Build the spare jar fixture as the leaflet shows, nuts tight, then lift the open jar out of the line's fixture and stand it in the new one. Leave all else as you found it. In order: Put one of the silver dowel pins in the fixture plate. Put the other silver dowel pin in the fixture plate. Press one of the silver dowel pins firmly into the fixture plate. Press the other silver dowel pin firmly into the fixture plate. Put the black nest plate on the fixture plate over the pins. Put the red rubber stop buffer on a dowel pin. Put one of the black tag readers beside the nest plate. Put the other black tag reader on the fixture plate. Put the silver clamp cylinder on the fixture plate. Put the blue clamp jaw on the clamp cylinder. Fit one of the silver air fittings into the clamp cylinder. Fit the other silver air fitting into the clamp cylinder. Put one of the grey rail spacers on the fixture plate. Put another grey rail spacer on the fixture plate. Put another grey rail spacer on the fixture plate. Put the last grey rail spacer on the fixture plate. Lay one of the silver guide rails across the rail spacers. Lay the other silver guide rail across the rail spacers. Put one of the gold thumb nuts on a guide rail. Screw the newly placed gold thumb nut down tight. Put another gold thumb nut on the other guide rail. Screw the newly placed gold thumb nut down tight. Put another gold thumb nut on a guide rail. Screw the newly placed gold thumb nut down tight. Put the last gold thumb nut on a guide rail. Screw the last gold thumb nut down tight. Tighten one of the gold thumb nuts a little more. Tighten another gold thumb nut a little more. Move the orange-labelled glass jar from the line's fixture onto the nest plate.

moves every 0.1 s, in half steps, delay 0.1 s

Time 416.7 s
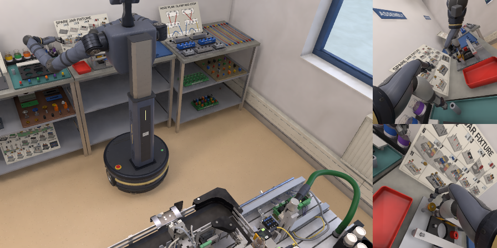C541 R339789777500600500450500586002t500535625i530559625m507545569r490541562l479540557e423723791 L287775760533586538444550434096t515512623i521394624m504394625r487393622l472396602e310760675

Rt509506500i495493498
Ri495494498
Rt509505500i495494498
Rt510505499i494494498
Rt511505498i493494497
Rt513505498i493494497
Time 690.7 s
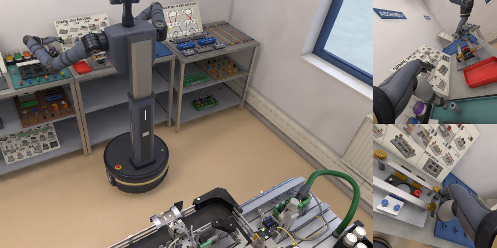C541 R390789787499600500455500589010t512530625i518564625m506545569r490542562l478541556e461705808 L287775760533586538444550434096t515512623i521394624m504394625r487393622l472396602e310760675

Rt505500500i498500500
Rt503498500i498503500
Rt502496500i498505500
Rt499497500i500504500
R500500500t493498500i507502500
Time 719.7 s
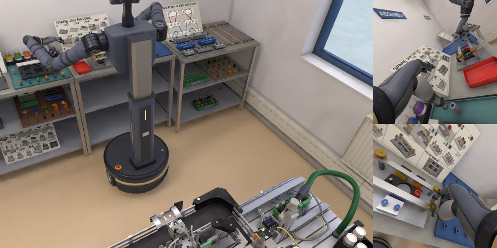C541 R390789787499600500455500589009t510530625i520564626m506545569r490542562l478541556e461706808 L287775760533586538444550434096t515512623i521394624m504394625r487393622l472396602e310760675

Rt509510497
Rt505500500i497501500
Rt503498500i498503500
Rt502496500i498505500
Rt499497500i500504500
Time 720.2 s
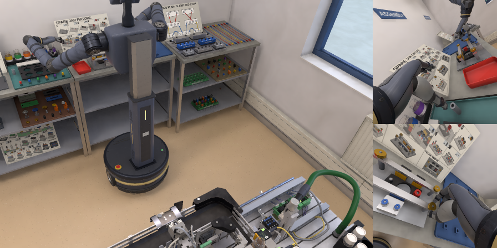C541 R390789787499600500455500589014t517527625i515567626m507545569r490542562l478541556e461706808 L287775760533586538444550434096t515512623i521394624m504394625r487393622l472396602e310760675

R500500500t492498500i507502500
Rt486503500i513497500
Rt484507500i515493500
Rt489509499i510492499
Rt498509499i503491499
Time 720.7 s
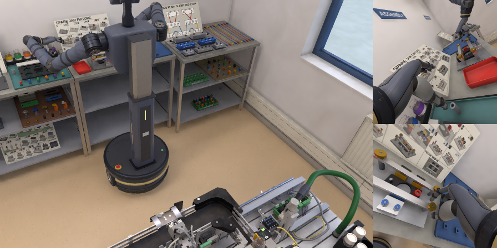C541 R390789787499600500455500589009t500530625i530564626m506545569r490542562l478541556e461706808 L287775760533586538444550434096t515512623i521394624m504394625r487393622l472396602e310760675

Rt506511499i497490498
Rt509510499i494490498
Rt509506500i495493498
Rt509505500i495494498
Rt509505499i494494497
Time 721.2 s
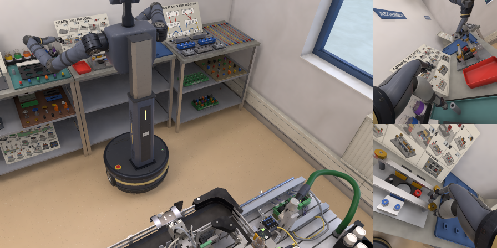C541 R390789787499600500455500589002t503535625i528560626m506545569r490542562l478541556e461706808 L287775760533586538444550434096t515512623i521394624m504394625r487393622l472396602e310760675

Rt510505498i493494497
Rt511506498i493493497
Rt511507498i493493497
Rt511508497i494492497
Rt510510497
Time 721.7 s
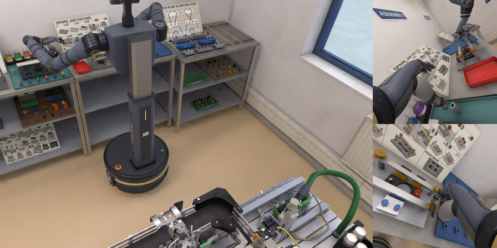C541 R390789787499600500455500589009t511530625i518564625m506545569r490542562l478541556e461706808 L287775760533586538444550434096t515512623i521394624m504394625r487393622l472396602e310760675

hold
Rt503499500i498501500
Rt502496500i498505500
Rt501495500
Rt496497500i504503500
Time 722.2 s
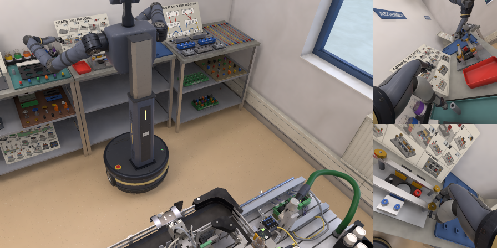C541 R390789787499600500455500589015t517526625i515568625m507545569r490542562l478541556e461706808 L287775760533586538444550434096t515512623i521394624m504394625r487393622l472396602e310760675

Rt488501500i511499500
Rt484506500i515495500
Rt485508500i513493500
Rt494509500i505492500
Rt503510499i498490498
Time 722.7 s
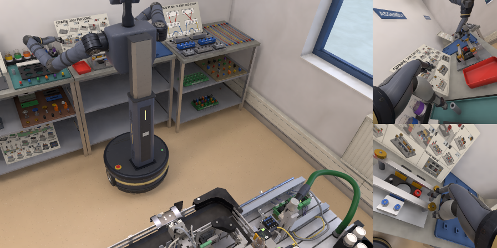C541 R390789787499600500455500589007t498531625i531563626m506545569r490542562l478541556e461706808 L287775760533586538444550434096t515512623i521394624m504394625r487393622l472396602e310760675

Rt509511499i494489497
Rt510507500i495492498
Rt509505500i495493498
Rt509505500
Rt509505498i494493497
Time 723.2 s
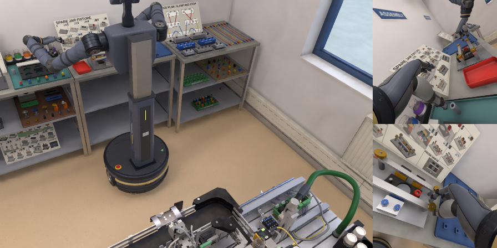C541 R390789787499600500455500589003t503534625i527561626m506545569r490542562l478541556e461706808 L287775760533586538444550434096t515512623i521394624m504394625r487393622l472396602e310760675

Rt510506498i493494497
Rt512506498i493493497
Rt511508497i493492497
Rt511509497i495491497
hold
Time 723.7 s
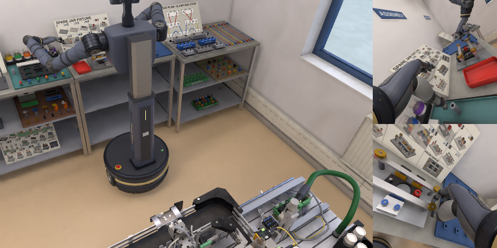C541 R390789787499600500455500589010t512530625i517564626m506545569r490542562l478541556e461706808 L287775760533586538444550434096t515512623i521394624m504394625r487393622l472396602e310760675

Rt505500500i498501500
Rt503497500i499504500
Rt502496500i499505500
Rt498497500i501504500
Rt491499500i508501500
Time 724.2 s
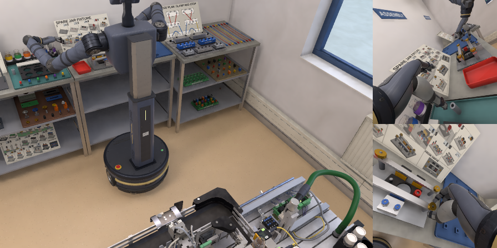C541 R390789787499600500455500589016t517526625i515569625m506545569r490542562l478541556e461706808 L287775760533586538444550434096t515512623i521394624m504394625r487393622l472396602e310760675

Rt485504500i514496500
Rt484507500i515493500
Rt490508500i508492500
Rt499510499i500491499
Rt507511499i495489498
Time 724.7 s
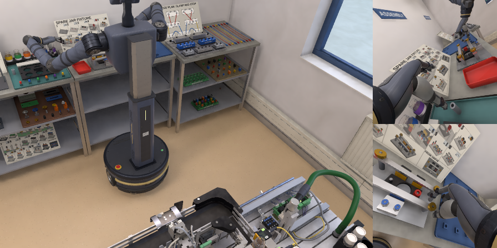C541 R390789787499600500455500589005t499533625i531561626m506545569r490542562l478541556e461706808 L287775760533586538444550434096t515512623i521394624m504394625r487393622l472396602e310760675

Rt509511499i494490497
Rt509505500i495493498
Rt509505500
Rt510504499i494494497
Rt511505498i494494497
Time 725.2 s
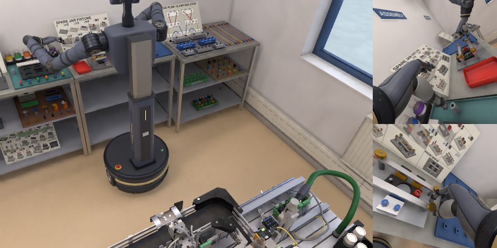C541 R390789787499600500455500589004t503534625i527561626m506545569r490542562l478541556e461706808 L287775760533586538444550434096t515512623i521394624m504394625r487393622l472396602e310760675

Rt511506498i493493497
Rt511507498i493493497
Rt511508497i494492497
Rt510510497i496491497
hold
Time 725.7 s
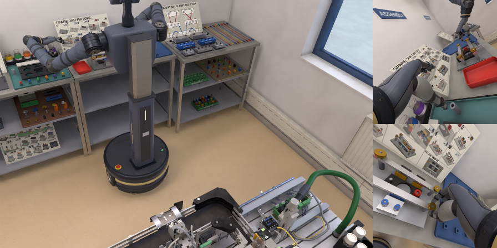C541 R390789787499600500455500589010t514530625i517564625m506545569r490542562l478541556e461706808 L287775760533586538444550434096t515512623i521394624m504394625r487393622l472396602e310760675

Rt503498500i498502500
Rt503496500i499505500
Rt501496500
Rt494498500i505503500
Rt487502500i512498500
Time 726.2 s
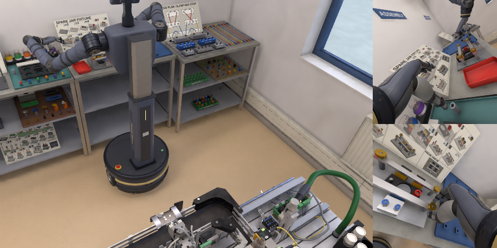C541 R390789787499600500455500589016t515526625i516569625m506545569r490542562l478541556e461706808 L287775760533586538444550434096t515512623i521394624m504394625r487393622l472396602e310760675

Rt483506500i515494500
Rt488508500i512492500
Rt496509499i504492499
Rt505511499i497490498
Rt508511499i493489498
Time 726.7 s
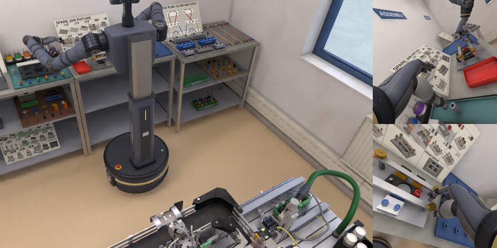C541 R390789787499600500455500589002t501535625i530560625m506545569r490542562l478541556e461706808 L287775760533586538444550434096t515512623i521394624m504394625r487393622l472396602e310760675

Rt509506500i495492498
Ri495493498
Rt509505499i495493497
Rt510505499i495494497
Rt510505499i494494497
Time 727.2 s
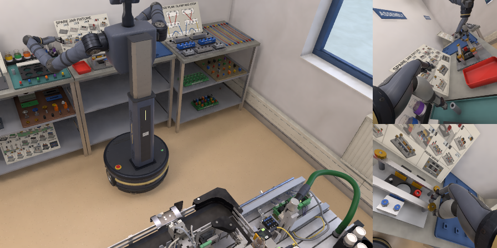C541 R390789787499600500455500589004t503534625i526561626m506545569r490542562l478541556e461706808 L287775760533586538444550434096t515512623i521394624m504394625r487393622l472396602e310760675

Rt511506498
Rt511507498i495493497
Ri495492497
Rt510508498
Rt504498500i497501500
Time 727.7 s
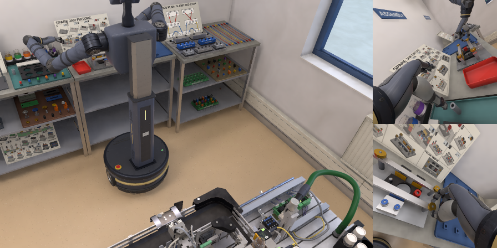C541 R390789788499600500455500589008t509531625i519564625m506545569r490542562l478541556e461706808 L287775760533586538444550434096t515512623i521394624m504394625r487393622l472396602e310760675

Rt503495500i500504500
Rt502495500i501505500
Rt498497500i504503500
R500500500t493501500i508499500
Rt489505500i511495500
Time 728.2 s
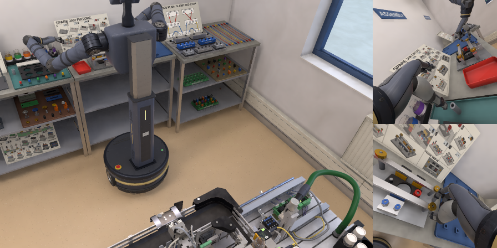C541 R390789787499600500455500589016t508526625i523568626m506545569r490542562l478541556e461706808 L287775760533586538444550434096t515512623i521394624m504394625r487393622l472396602e310760675

Rt490507500i510493500
Rt495508500i504493500
Rt503509500i498492499
Rt508511500i494490498
Rt510507500i494492498
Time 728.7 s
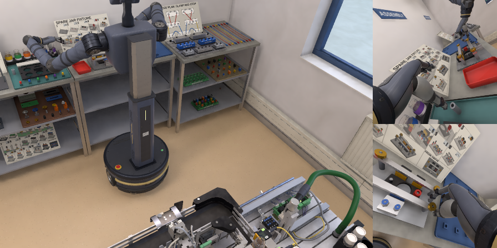C541 R390789787499600500455500589001t501536625i530559625m506545569r490542562l478541556e461706808 L287775760533586538444550434096t515512623i521394624m504394625r487393622l472396602e310760675

hold
hold
hold
Rt508506499i496493497
hold
Rt509505499i496493497
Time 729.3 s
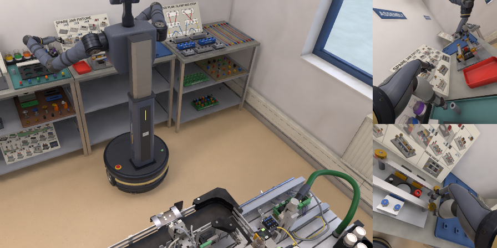C541 R390789787499600500455500589003t502535625i527561626m506545569r490542562l478541556e461706808 L287775760533586538444550434096t515512623i521394624m504394625r487393622l472396602e310760675

hold
Ri496493498
Rt501499500i499500500
Rt500497500i501502500
R501500498500502500500t498495500i503503499
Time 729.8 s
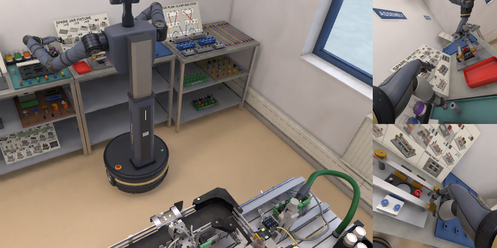C541 R390789787499600500455500589006t503533624i526563626m506545569r490542562l478541556e461706808 L287775760533586538444550434096t515512623i521394624m504394625r487393622l472396602e310760675

Rt498497500
R500500500t497499500i503501500
Rt497502500i504499500
Rt497503500i504497500
Rt499504500i502496500
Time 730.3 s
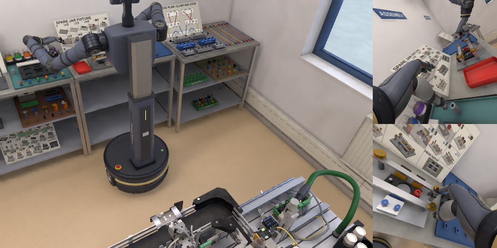C541 R390789787499600500455500589008t499531624i531563625m506545569r490542562l478541556e461706808 L287775760533586538444550434096t515512623i521394624m504394625r487393622l472396602e310760675

Rt503506500i498494499
Rt507509500i494491499
Rt509510500i493490498
Rt509505500i495493498
hold
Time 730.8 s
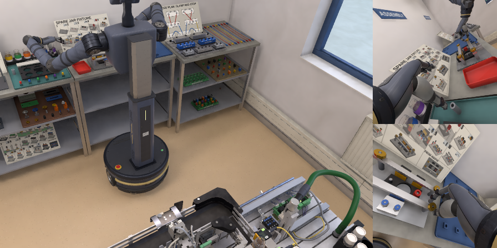C541 R390789787499600500455500589001t501536625i528559626m506545569r490542562l478541556e461706808 L287775760533586538444550434096t515512623i521394624m504394625r487393622l472396602e310760675

hold
hold
hold
Ri496493498
hold
hold
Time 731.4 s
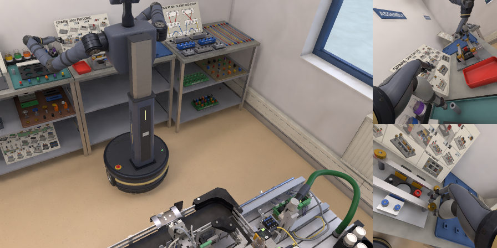C541 R390789787499600500455500589002t502535625i528560626m506545569r490542562l478541556e461706808 L287775760533586538444550434096t515512623i521394624m504394625r487393622l472396602e310760675

Ri497493498
Rt505506499
Rt501501500i501498499
Rt497497500i503502499
Rt498496500i502504499
Rt503493500i498506500
Rt509492500i492507500
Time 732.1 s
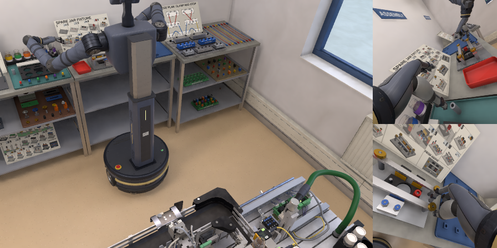C541 R390789787499600500455500589006t500532625i530563625m506545569r490542562l478541556e461706808 L287775760533586538444550434096t515512623i521394624m504394625r487393622l472396602e310760675

Rt513493500i487506500
Rt499500500i501500500
Rt499501500i501499500m500500502r500499501l500499501
Rt504499500i497500501m500499505r500500502
Rt509497499i492502500l501498504
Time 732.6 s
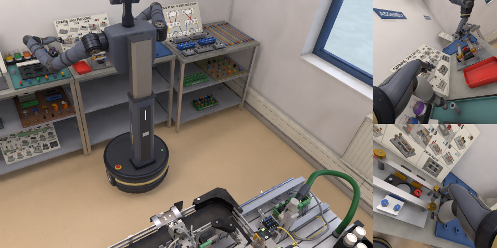C541 R390789787499600500455500589013t506527625i524567625m506545570r490542562l478541556e461706808 L287775760533586538444550434096t515512623i521394624m504394625r487393622l472396602e310760675

Rt507495499i493504500r500500502
R498498499
R498492499500494500500t501498500i498502500
R498484499500482500500r500499501
R501478498500472500500
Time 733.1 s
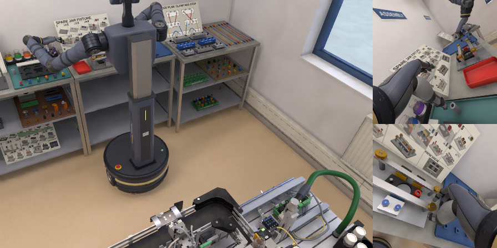C541 R389788787500600500452500588020t515523624i516571625m506544574r490542565l479539560e462704808 L287775760533586538444550434096t515512623i521394624m504394625r487393622l472396602e310760675

R503476500500468500500
R503480500500470500500r500499501
R500488500499482502500
R500496500
hold
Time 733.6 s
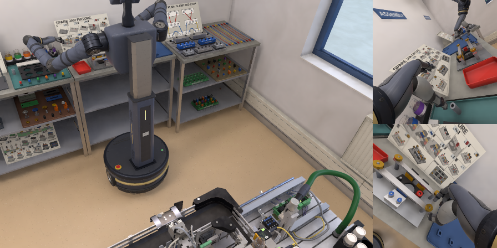C541 R390784787499600500433500574020t515523624i515572626m507544574r490540566l479539560e469700808 L287775760533586538444550434096t515512623i521394624m504394625r487393622l472396602e310760675

hold
Rt500499500
Rt500494501i501507501m499500506
Rt500483502i500519502m499504525
Rt500473500i503527500m497534546
Rt500472498i506526497m498559544
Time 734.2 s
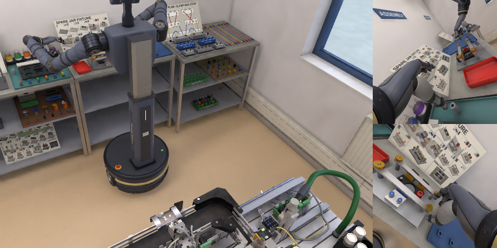C541 R390784787499600500433500575046t515508626i516589628m505548600r490540566l479539560e469700808 L287775760533586538444550434096t515512623i521394624m504394625r487393622l472396602e310760675

Rt500480497i506517497m498550527
Ri506508498m503534506
Rm503514499
hold
Rt500505501i500491501m502494499
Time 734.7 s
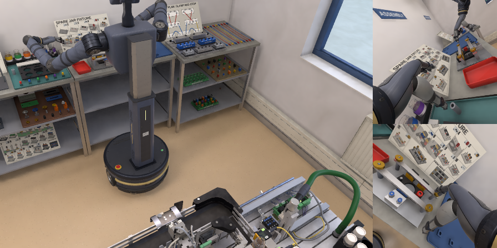C541 R390784787499600500433500575096t515488623i524605624m506606625r490540566l479539560e469700808 L287775760533586538444550434096t515512623i521394624m504394625r487393622l472396602e310760675

Rt500511501i500484501m501488500
Rt500514501m500488500
Rt500513500i500488500m500488500
Rt500512500i500488500m500488500
Rt500513500i500488500m500488500
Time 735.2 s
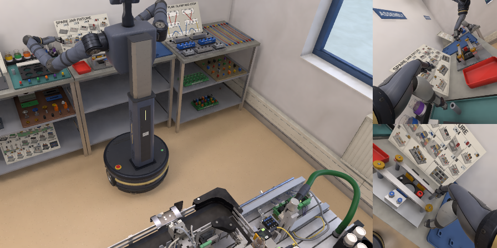C541 R390784787499600500433500575067t515505624i524585625m507588625r490540566l479539560e469700808 L287775760533586538444550434096t515512623i521394624m504394625r487393622l472396602e310760675

Rt500513500i500488500m500488500
Rt500512500i500495500m500488500
Rt500508500i500495500m500495500
Rt500502500m500495500
Rt500502500m500498500
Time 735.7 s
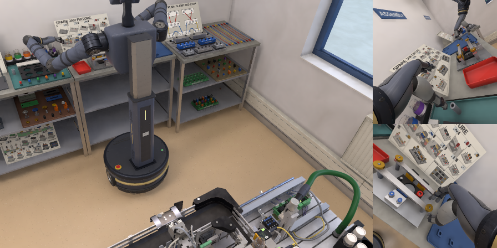C541 R390784787499600500433500575039t515520624i524573625m506574625r490540566l479539560e469700808 L287775760533586538444550434096t515512623i521394624m504394625r487393622l472396602e310760675

Rt500503499i500498499m500496499r500500499l500500499
Rt500499500i500499500m500499500r499500500
Rt500503500i500498500m500498500
R500502500t500499501i500501501m500501501
R501508498t500501500m500501500
R500514497i500501500r501500500
